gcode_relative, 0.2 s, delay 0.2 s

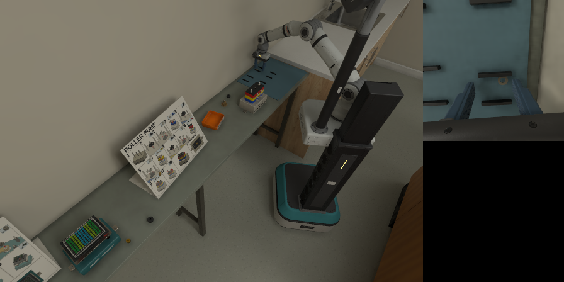R 564 462 903, 0 0 -100, 51 86 0, 54. Base. Camera -1085 603 1947, 65 8 -75, 13 -99 0

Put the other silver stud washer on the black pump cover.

G91 G1 X0.2 Y0.1 Z-4.6
